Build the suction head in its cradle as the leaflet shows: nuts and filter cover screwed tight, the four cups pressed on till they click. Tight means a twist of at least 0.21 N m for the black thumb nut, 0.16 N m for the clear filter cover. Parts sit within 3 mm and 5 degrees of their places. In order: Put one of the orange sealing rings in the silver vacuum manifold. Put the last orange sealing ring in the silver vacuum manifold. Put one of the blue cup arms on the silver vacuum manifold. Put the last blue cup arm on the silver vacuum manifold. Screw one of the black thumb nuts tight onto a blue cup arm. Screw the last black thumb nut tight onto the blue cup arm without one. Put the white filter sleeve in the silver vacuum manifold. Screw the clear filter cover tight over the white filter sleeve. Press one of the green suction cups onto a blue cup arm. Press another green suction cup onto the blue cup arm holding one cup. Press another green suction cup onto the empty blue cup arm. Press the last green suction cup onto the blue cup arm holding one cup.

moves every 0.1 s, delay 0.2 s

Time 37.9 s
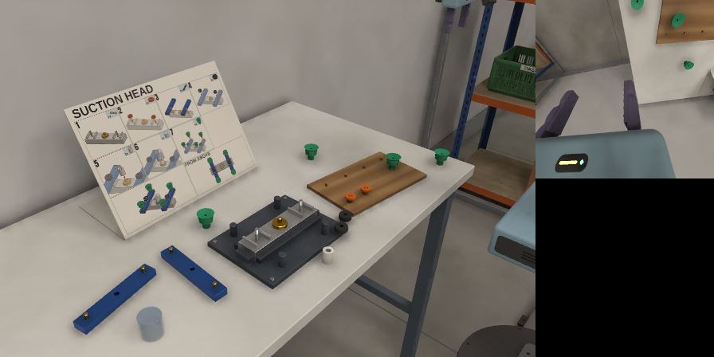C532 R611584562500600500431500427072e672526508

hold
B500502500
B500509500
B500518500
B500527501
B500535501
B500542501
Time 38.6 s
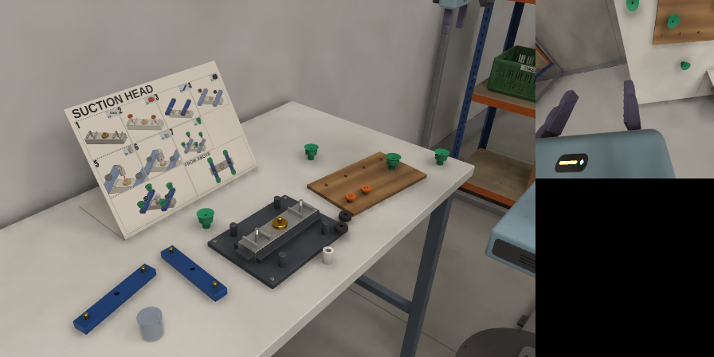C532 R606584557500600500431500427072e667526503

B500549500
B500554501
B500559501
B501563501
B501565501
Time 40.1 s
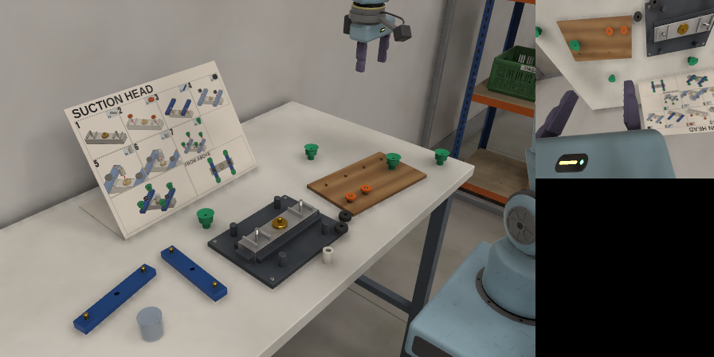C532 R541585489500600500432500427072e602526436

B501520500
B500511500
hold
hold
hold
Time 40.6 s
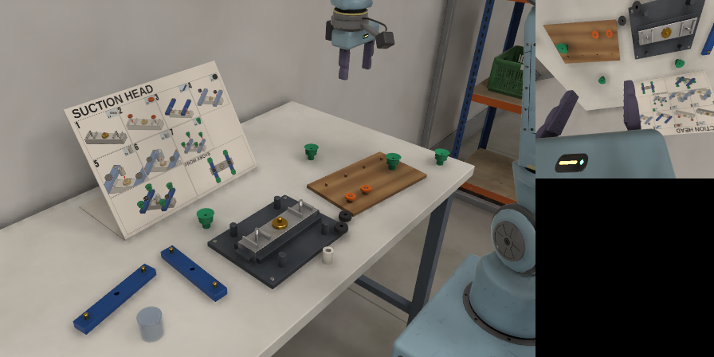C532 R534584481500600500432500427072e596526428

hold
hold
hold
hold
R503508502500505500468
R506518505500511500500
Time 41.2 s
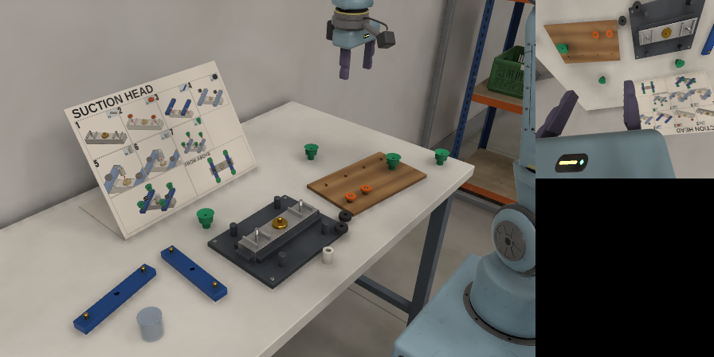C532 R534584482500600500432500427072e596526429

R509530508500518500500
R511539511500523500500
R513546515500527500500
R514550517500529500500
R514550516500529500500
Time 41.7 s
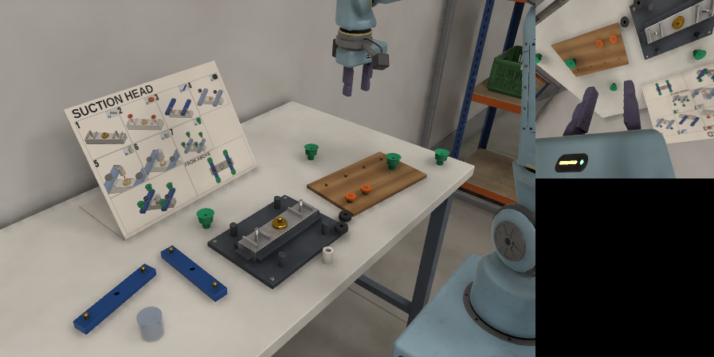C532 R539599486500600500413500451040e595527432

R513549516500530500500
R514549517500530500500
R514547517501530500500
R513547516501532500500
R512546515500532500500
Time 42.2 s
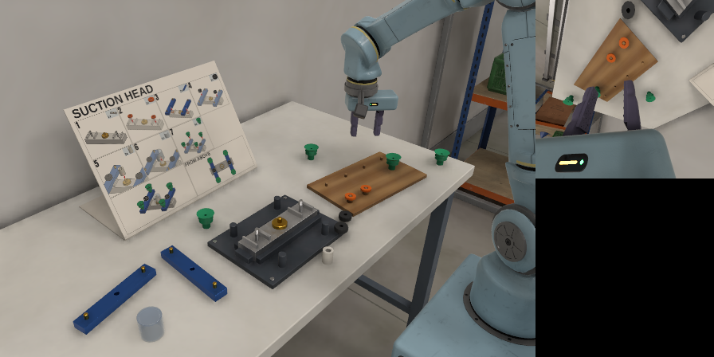C532 R546627495500600499400500505040e591532446

R510543512500524500500e490515528
R508539508500514500500
R505531505500506500500
R501522501
R500512500
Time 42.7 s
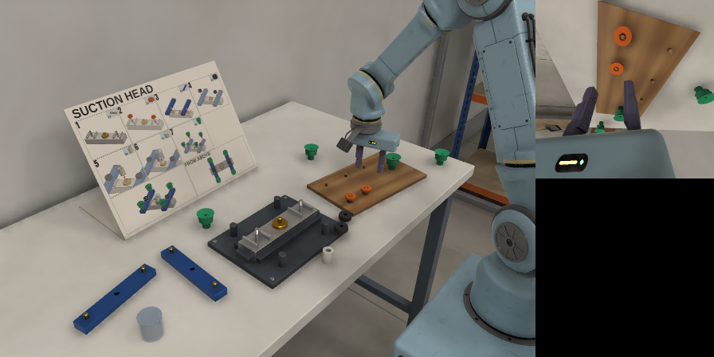C532 R552651501500600500412500547040e586540460

hold
hold
hold
hold
hold
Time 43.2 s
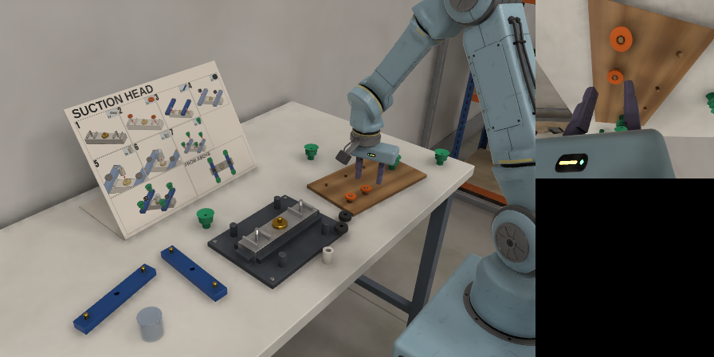C532 R552655502500600500412500547040e584541462

hold
R500506500
R500511500
R500512500
R500511500
R501510500
R502508501
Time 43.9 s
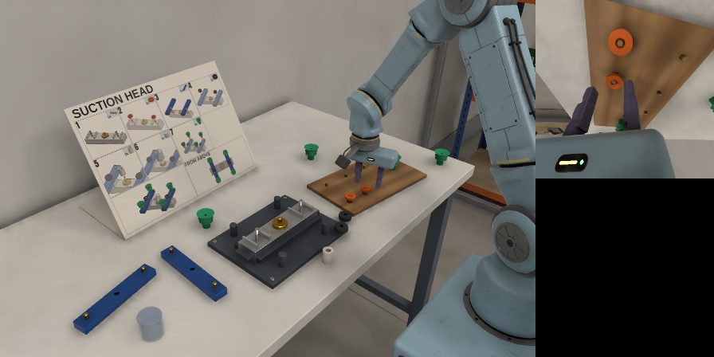C532 R552659502500600500412500547040e583543464

R503506500
R503504499
hold
hold
hold
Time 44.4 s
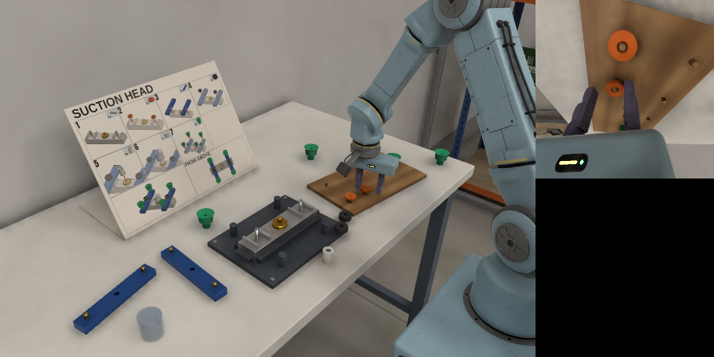C532 R553663502500600500412500547040e582544466

R500500500500501500482
hold
hold
hold
hold
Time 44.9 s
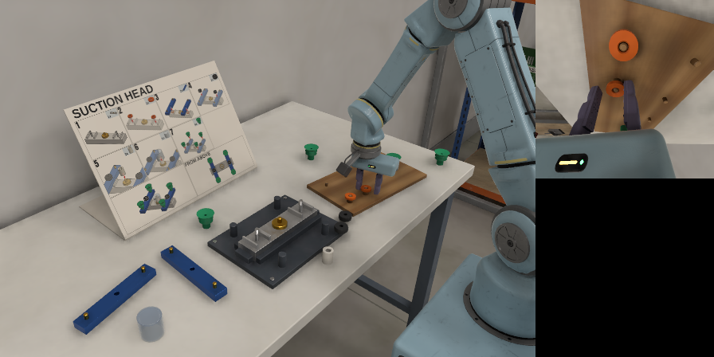C532 R553663502500600500412500548023e582544466

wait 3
R498489499
R494477497
R482471489
R468472480500501499500
R458477472
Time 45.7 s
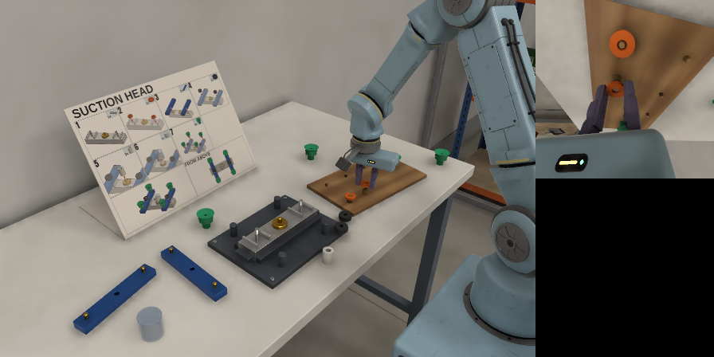C532 R551656500500600500412500548024e583540460

R454481468500502500500e485495480
R454484468
R454484468500502500500
R452489467500502500500
R456497471500502501500
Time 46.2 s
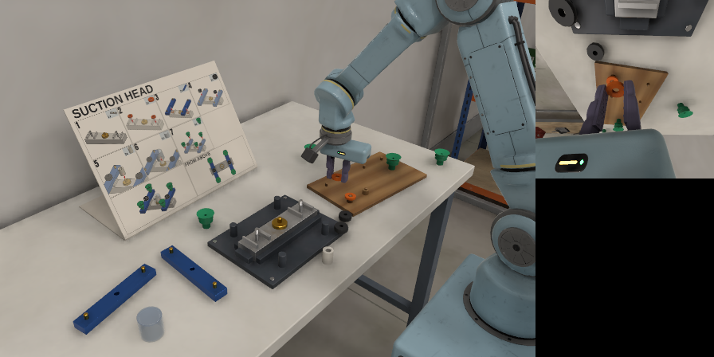C532 R528645485500600500414500550024e574537448

R471509481
R486517491
R496513498
hold
R500500500
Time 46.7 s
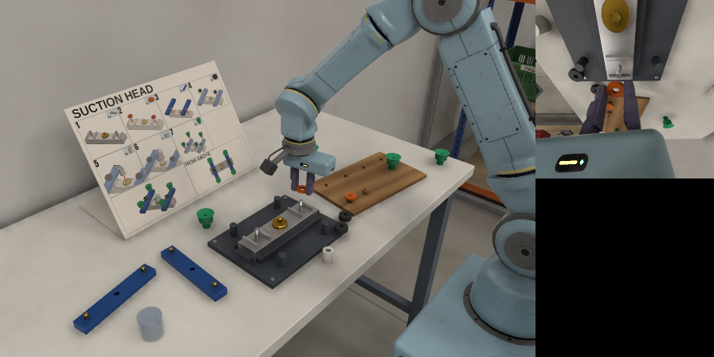C532 R511647474500600500415500552024e564541447

hold
hold
hold
hold
R501506499500500498500
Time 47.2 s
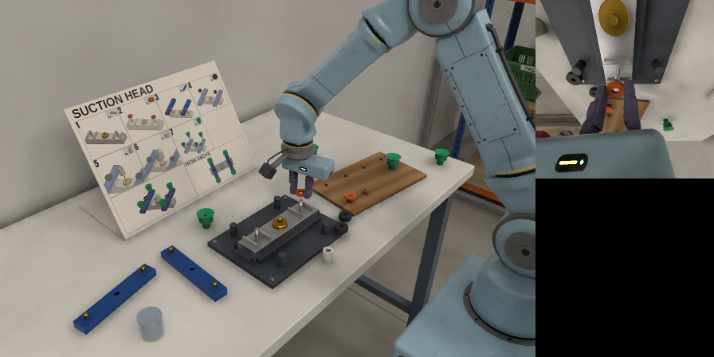C532 R511648474500600500415500552024e564541447

R501511499
R500510500501500498500
R501506501501501499500
R500504501500504500500
R500504501500509500500
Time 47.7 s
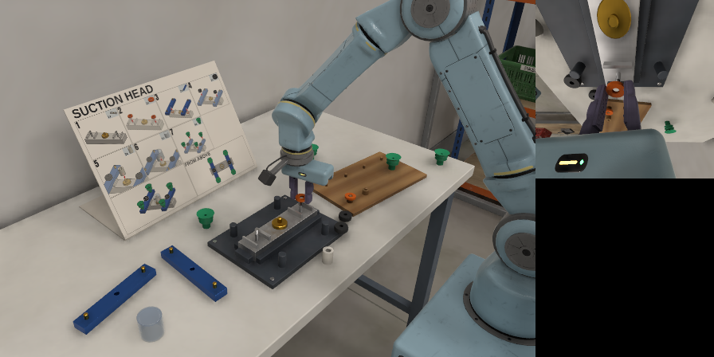C532 R512651474502600501415502553024e562543447

R500504501500511500500
R500504501500510500500
R500503501500506500500
hold
hold
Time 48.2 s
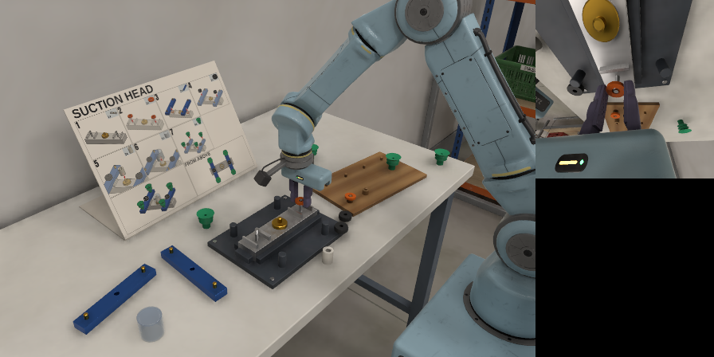C532 R512654475503600500424502566024e560544447

R501505501500502500500
R501510501500504500500
R500511500500503500500
R500509500
R500506500
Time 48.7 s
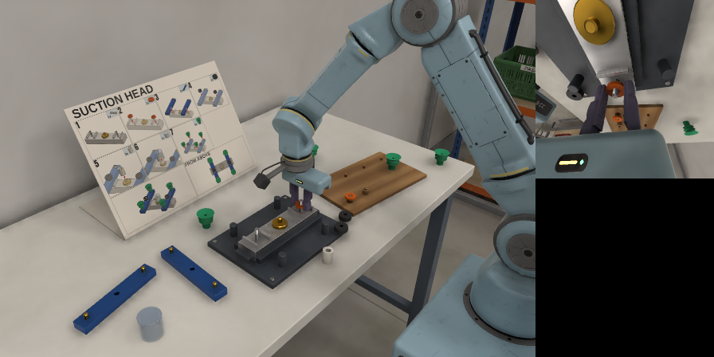C532 R512657475503600500427502569024e558545448

R500503500
R500501500
hold
hold
R500500500500500500516
hold
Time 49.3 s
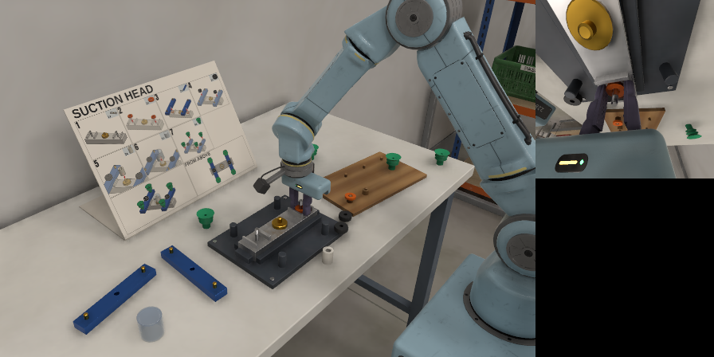C532 R512659475503600500427502569024e557546449

hold
hold
hold
hold
R499496500
R498490501e507496501
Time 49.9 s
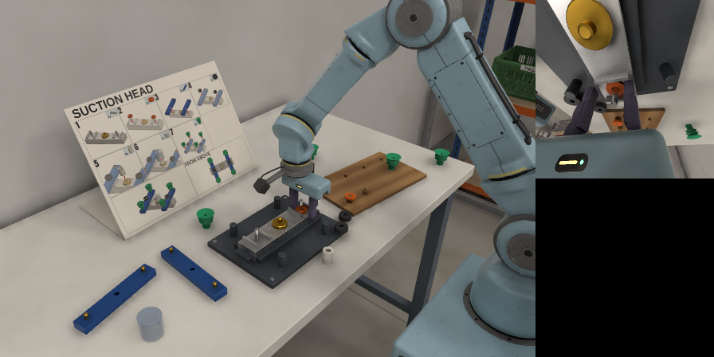C532 R512659475503600500427502569040e557546449

R501479503
R506469506
R518469512
R535482520500500501500
R545495526
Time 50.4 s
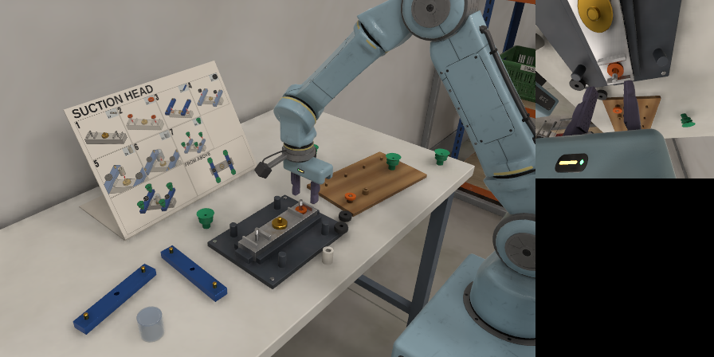C532 R515647478502600501427501569040e565540447

R546501528499500501500
R543508528
R539515527500500501500
R528520519
R513521509
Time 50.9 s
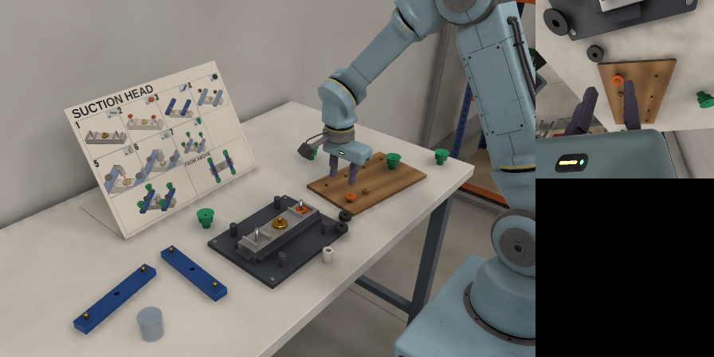C532 R539649492500600500427500568040e577538452

R504516503
R500507501
hold
hold
hold
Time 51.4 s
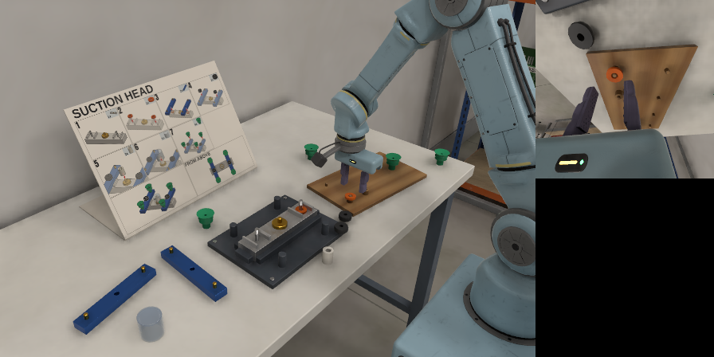C532 R542655495500600500427500568040e577541457

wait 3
R500506499
R500512499
R500513500
R500510499
R500509499
R500508499
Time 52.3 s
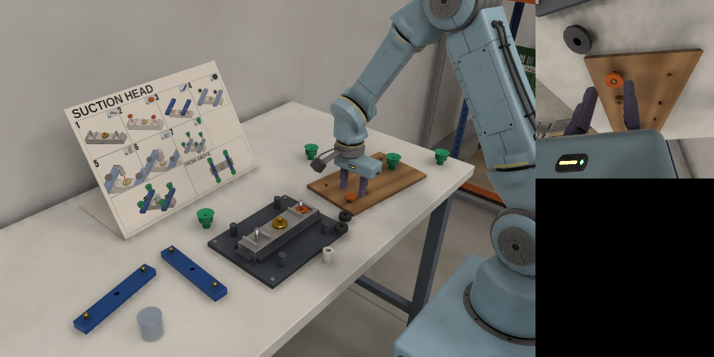C532 R542660495500600500427500569040e574543459

R501505499
R502503498
hold
hold
hold
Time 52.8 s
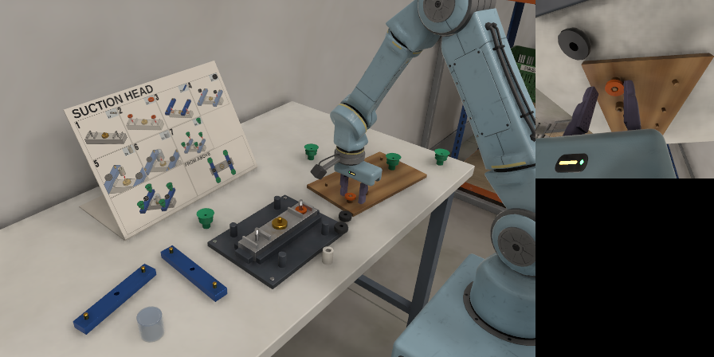C532 R543663494500600500427500569040e573544460

R500500500500500500482
hold
hold
hold
hold
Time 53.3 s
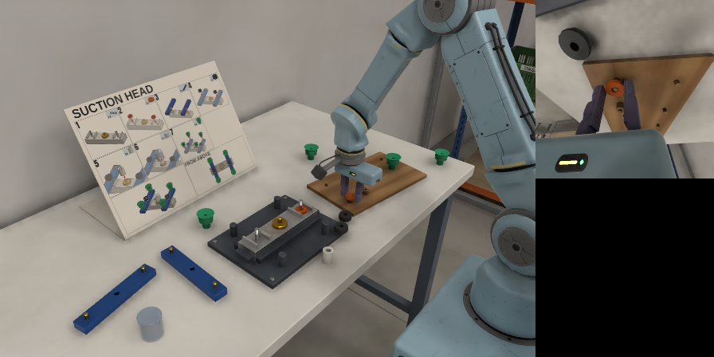C532 R543663494500600500427500569025e573544460

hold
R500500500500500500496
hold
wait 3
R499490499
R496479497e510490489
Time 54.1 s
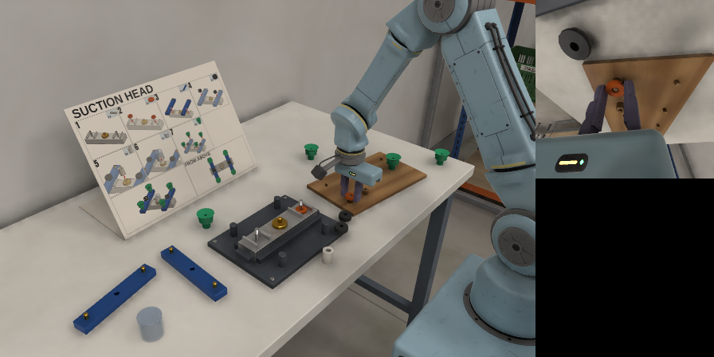C532 R543663494500600500427500569025e573544460

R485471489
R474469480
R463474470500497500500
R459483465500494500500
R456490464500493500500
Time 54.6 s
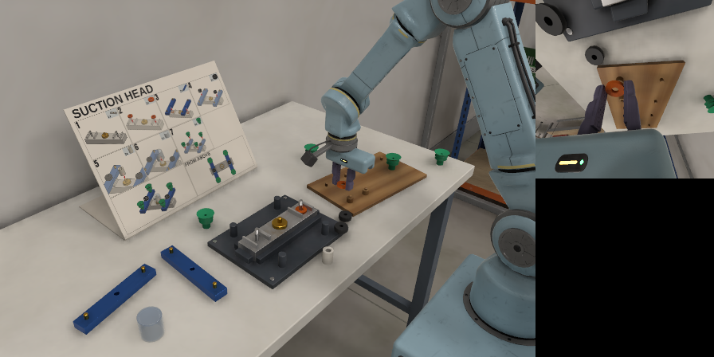C532 R532649486500600500426500567025e574538450

R455491464500494500500
R455492464500495500500
R455492463500495500500e481505489
R456492465500495500500
R458494469500495501500
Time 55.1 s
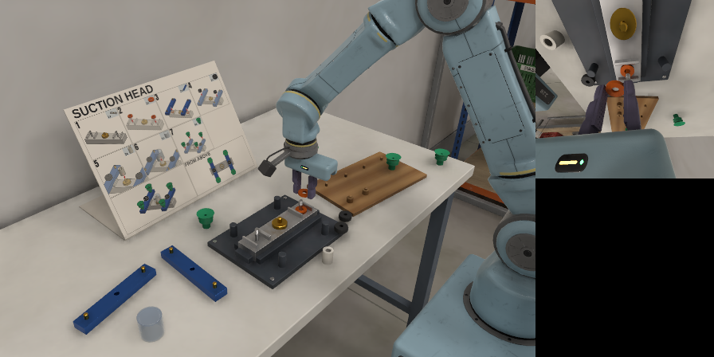C532 R507644466501600500419500559025e564539441

R458499469500495501500
R461506470500496500500
R475514481
R490518494
R498511501
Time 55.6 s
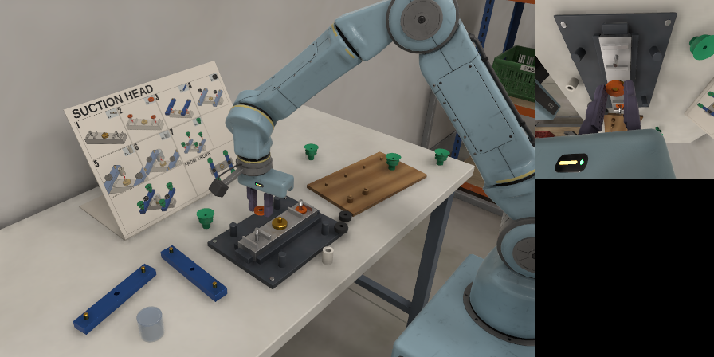C532 R487645451501600501415501553025e551545437

R500504501
R501500500
hold
hold
hold
hold
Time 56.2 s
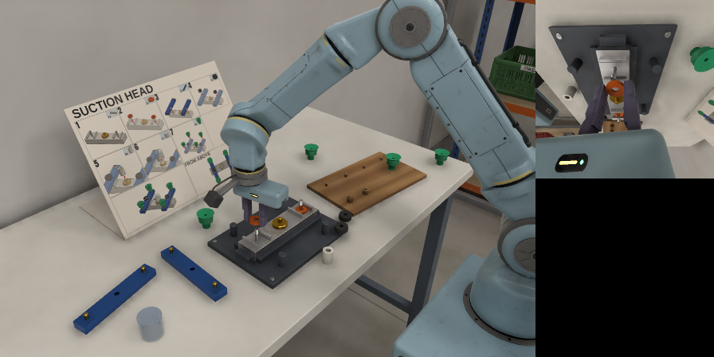C532 R487648451500600500415500553025e549546437

R500505498498499499500
R501509495497499497500
R501509496
R500505497499501499500
R501504499500505500500
R502504500500509500500
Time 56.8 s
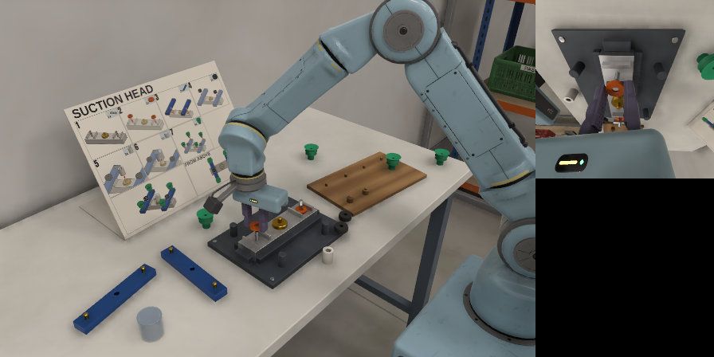C532 R487651449503600497415504552025e547548438

R502504500500511500500
R501505501500510500500
R501505500500506500500
hold
hold
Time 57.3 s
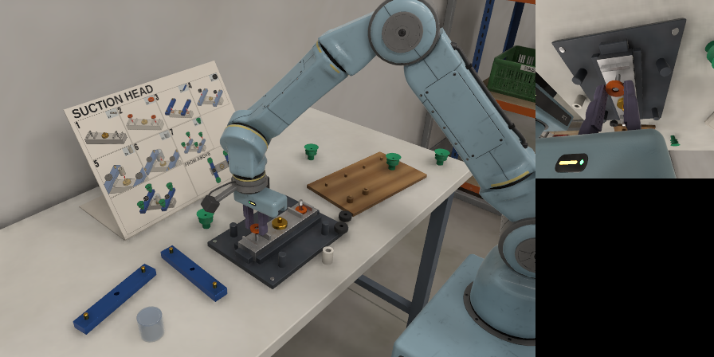C532 R487652449502600497425504566025e547548437

R501501499
R502497499
R502491499
R501491498
R500495500
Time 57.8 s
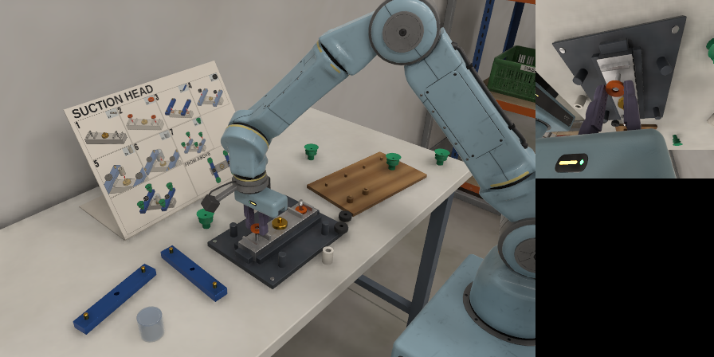C532 R488651449502600497425504566025e548547436

hold
hold
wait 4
R499502500499500500500
R498504501498500501500
R498504501
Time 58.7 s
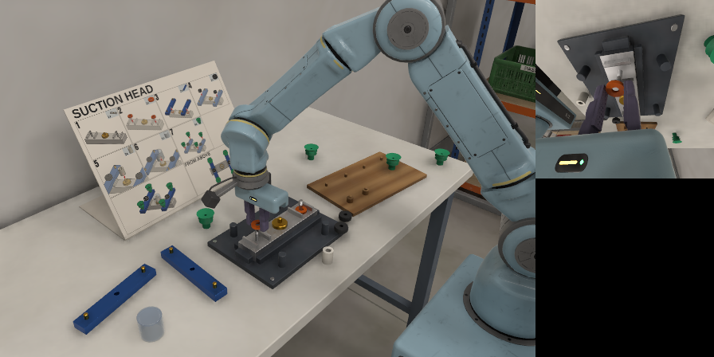C532 R488650449502600497425504566025e548547436

R500504500
R500504499500495500500
R499505499500491500500
R499505498500490500500
R499504498500490500500
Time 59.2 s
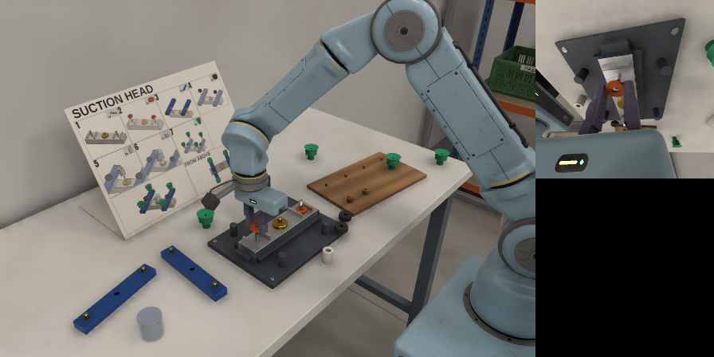C532 R487652449502600496421504562025e547548438

R499505498500494500500
R499504499500498500500
R500504499
hold
R500501499
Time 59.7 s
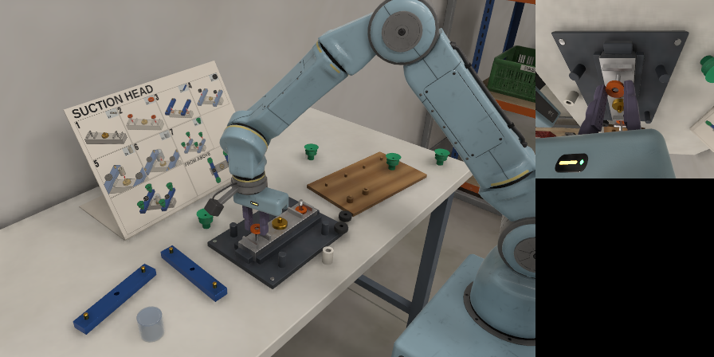C532 R487653449502600496415504552025e547549439

R500506499499498500500e498503506
R500511499499496500500e496506507
R500512499500497500500e495506504
R500508499
R500505499
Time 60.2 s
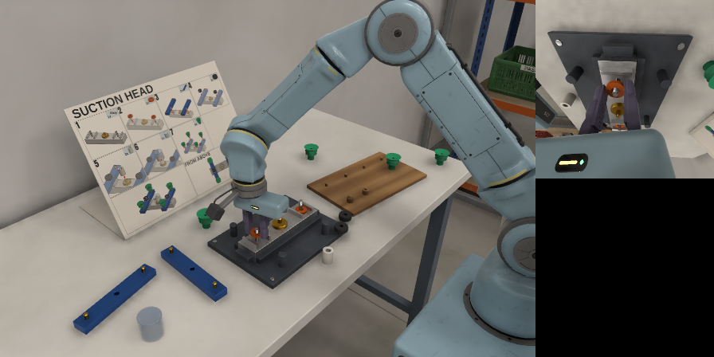C532 R487657449502600495413504549024e545551441

R500505499
hold
hold
hold
R501500499500500500519
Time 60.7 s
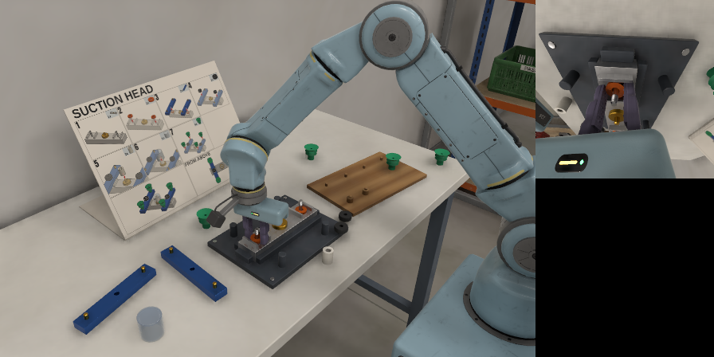C532 R487659449502600496413504549024e544552441

hold
hold
hold
hold
hold
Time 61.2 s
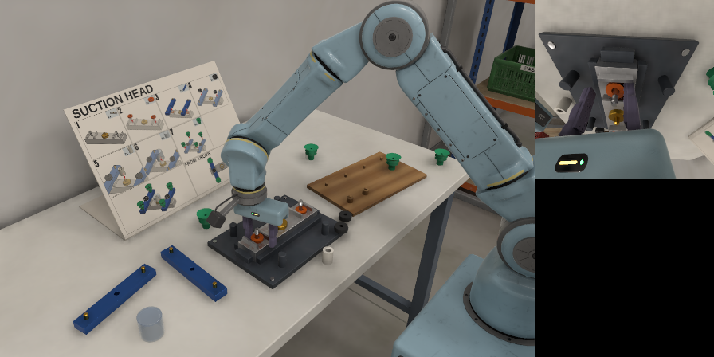C532 R487659449502600496413504548044e545552441

R500495499
R500487499
R497476497
R493468494
R485472490500489500500
R477486486500469501500
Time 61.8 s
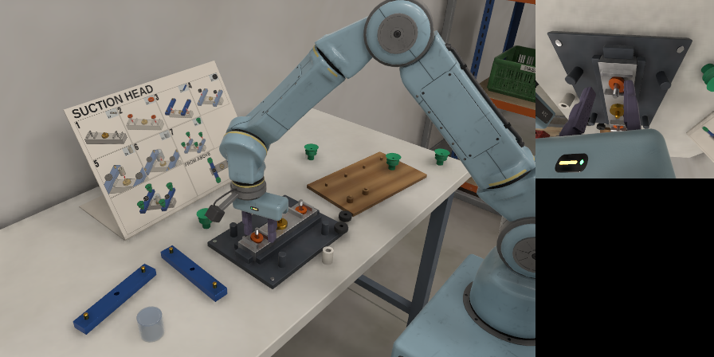C532 R486651448502600496413504549044e548548438

R468498482500455502500
R462505477501451502500
R460509474501451502500e473525502
R463510475501452502500e475526502
R469511481501458502500
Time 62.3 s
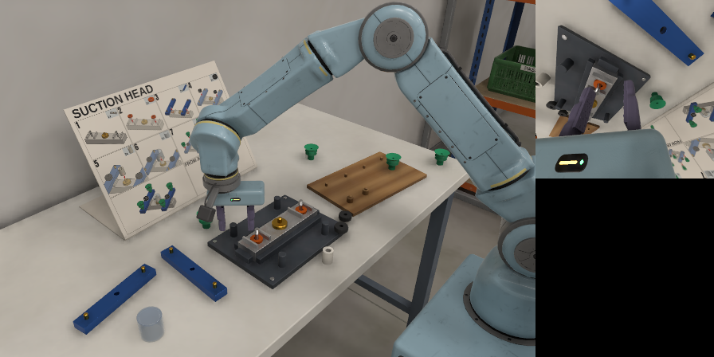C532 R470647438502600498402502483044e538556439

R474514483501468502500
R480518487501481501500
R488520493500492500500
R495516497
R499508499
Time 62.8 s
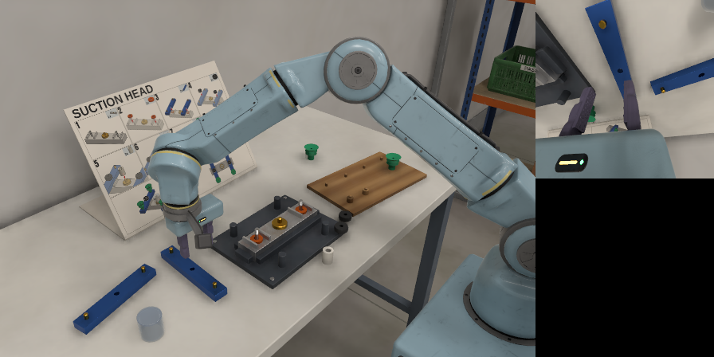C532 R456655429501600500428501431044e528568437

hold
R500500500
hold
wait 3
R500506501
R499512502
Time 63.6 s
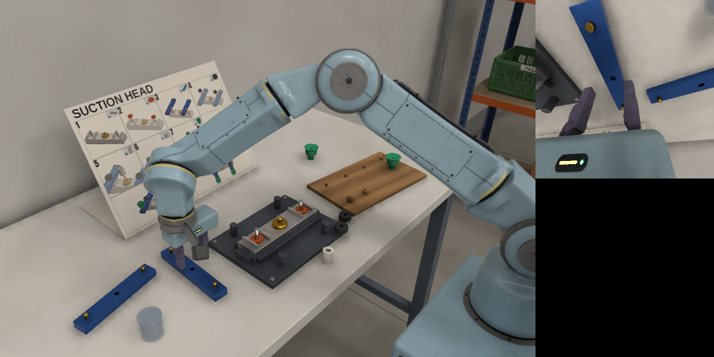C532 R455658428500600500428500430044e527570437

R499514502
R500512501
R501510500
R500509500
R500506501
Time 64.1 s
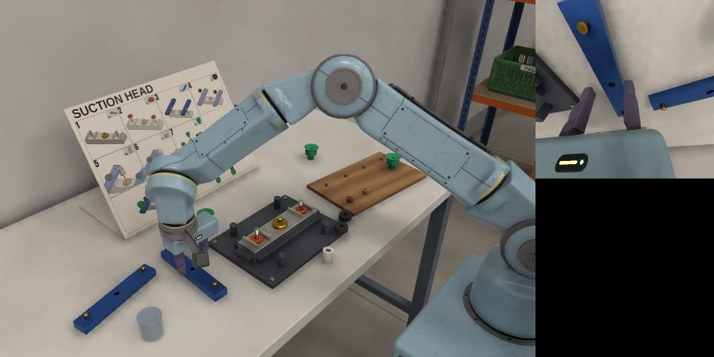C532 R455664429501600500428500430044e525573438

R502503502
hold
hold
hold
R500500500500500501480
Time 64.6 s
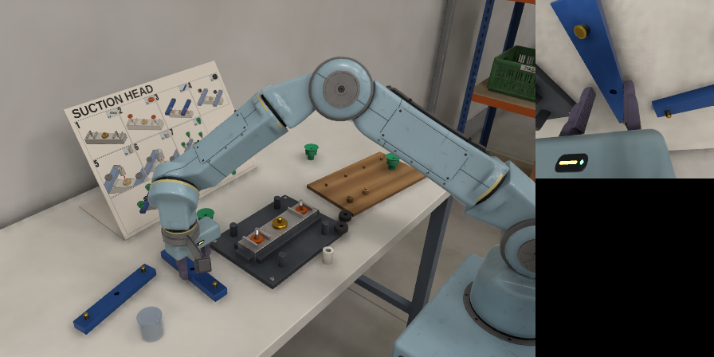C532 R455666429500600500428500430044e525573439

hold
hold
hold
hold
hold
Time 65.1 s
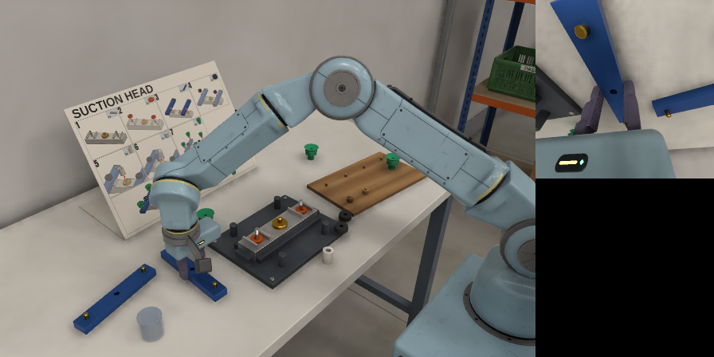C532 R455666429500600500428500430029e525573439

R500500500500500500492
hold
hold
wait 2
R502490501
R507479504
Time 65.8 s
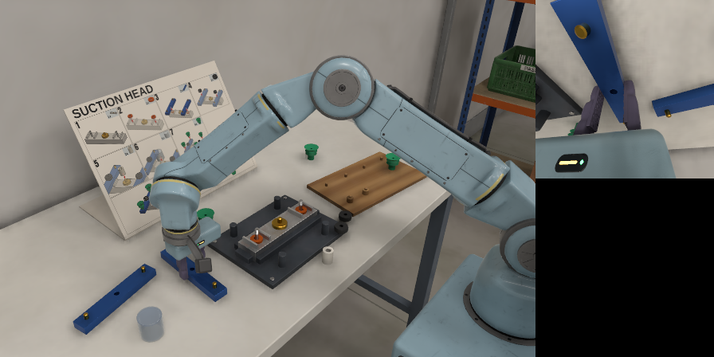C532 R455666429500600500428500430029e525573439

R519468510
R530462515500499499500e531466511
R539462518500498499500
R545467520
R546474521500498500500
